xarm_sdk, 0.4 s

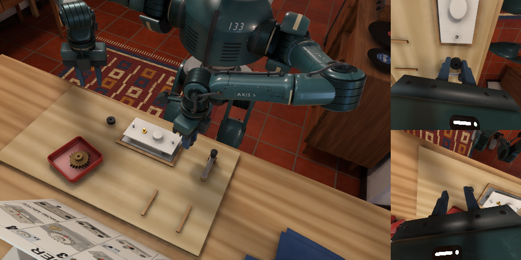R 369 -278 135, 0 0 -100, -53 85 0, 37. L 401 62 90, 0 0 -100, -98 19 0, 25. Base. Camera 875 207 737, -62 -17 -77, -39 91 11
right.set_servo_cartesian([368.7, -277.7, 134.6, 179.9, -0.2, -148.0])
right.set_gripper_position(288)
left.set_servo_cartesian([400.5, 61.6, 90.2, -180.0, 0.1, -100.9])
left.set_gripper_position(190)
base.move(0.0, 0.0, 0.0)

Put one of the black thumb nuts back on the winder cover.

right.set_servo_cartesian([368.6, -277.8, 134.5, 179.8, -0.2, -148.0])
left.set_servo_cartesian([400.3, 17.1, 86.9, -179.9, 0.0, -100.9])
left.set_gripper_position(2)
